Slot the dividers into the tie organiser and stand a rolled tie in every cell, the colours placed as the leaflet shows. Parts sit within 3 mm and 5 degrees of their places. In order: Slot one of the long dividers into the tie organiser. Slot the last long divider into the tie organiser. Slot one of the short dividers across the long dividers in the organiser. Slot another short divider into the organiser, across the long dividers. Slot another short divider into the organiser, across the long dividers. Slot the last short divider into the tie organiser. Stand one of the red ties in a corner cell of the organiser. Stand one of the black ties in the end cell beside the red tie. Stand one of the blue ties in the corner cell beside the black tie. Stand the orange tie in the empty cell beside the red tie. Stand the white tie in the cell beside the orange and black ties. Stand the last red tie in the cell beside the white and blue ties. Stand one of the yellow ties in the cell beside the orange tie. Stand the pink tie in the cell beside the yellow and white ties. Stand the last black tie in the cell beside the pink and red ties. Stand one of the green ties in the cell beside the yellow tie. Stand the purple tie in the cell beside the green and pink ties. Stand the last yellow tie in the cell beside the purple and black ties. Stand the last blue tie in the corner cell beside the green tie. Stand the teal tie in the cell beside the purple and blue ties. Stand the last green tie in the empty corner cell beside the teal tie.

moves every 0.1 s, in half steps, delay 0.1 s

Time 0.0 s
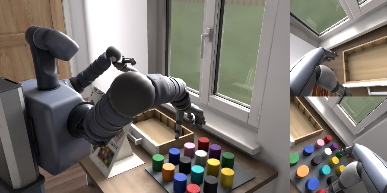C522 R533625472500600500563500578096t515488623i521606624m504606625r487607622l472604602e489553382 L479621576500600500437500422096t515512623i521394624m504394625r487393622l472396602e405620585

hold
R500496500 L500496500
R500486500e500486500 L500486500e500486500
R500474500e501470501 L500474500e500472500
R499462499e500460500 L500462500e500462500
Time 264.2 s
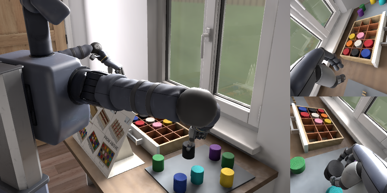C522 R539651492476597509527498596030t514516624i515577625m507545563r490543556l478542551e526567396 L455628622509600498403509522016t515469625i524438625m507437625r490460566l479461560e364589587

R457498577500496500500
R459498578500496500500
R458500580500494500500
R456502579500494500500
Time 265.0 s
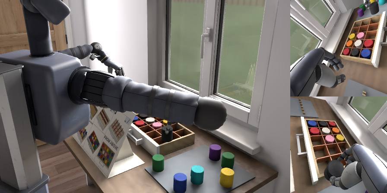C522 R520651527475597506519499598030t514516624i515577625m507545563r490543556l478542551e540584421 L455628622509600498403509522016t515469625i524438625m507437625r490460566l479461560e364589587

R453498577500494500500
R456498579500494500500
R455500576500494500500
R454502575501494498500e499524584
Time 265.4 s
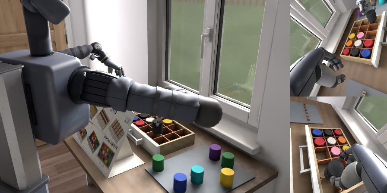C522 R509651544474597505515499599030t514516624i515577625m507545563r490543556l478542551e542591439 L455628622509600498403509522016t515469625i524438625m507437625r490460566l479461560e364589587

R452502574503496499500e493520586
R453500572502496501500
R464506556
R475514536
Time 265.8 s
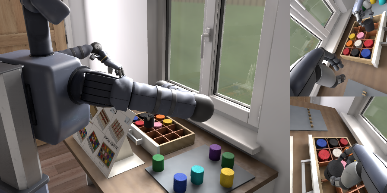C522 R499652560474596504511498599030t514516624i515577625m507545563r490543556l478542551e541596458 L455628622509600498403509522016t515469625i524438625m507437625r490460566l479461560e364589587

R488530516
R498544503
R501550498
R501550498
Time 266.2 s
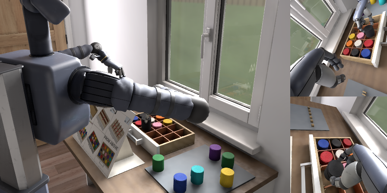C522 R497659563474596504511498599030t514516624i515577625m507545563r490543556l478542551e539601464 L455628622509600498403509522016t515469625i524438625m507437625r490460566l479461560e364589587

R501542498
R501532498
R501516498t502513498
hold
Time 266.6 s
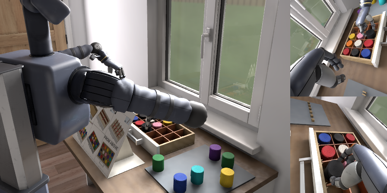C522 R497668563474596504511498599030t514516624i515577625m507545563r490543556l478542551e537605463 L455628622509600498403509522016t515469625i524438625m507437625r490460566l479461560e364589587

hold
R500500500
hold
R499506502
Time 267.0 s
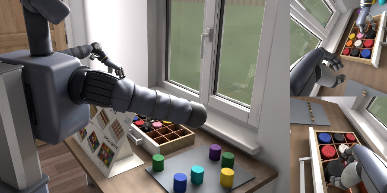C522 R497668563474596505511498599029t515516624i515577625m507545563r490543556l478542551e537605463 L455628622509600498403509522016t515469625i524438625m507437625r490460566l479461560e364589587

R499512502
R500516500
R498514499
R498512499
